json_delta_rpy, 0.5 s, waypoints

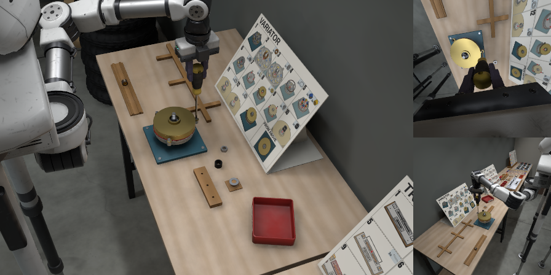R 641 216 1082, 0 0 -100, 100 7 0, 31. Base. Camera 248 -831 1982, 26 64 -72, 93 -36 3

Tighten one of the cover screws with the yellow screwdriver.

{"arm": {"position": {"x": 2.7, "y": -1.3, "z": -2.1}, "rotation": {"roll": 0.1, "pitch": -0.1, "yaw": -67.7}, "grip": 0.00}}
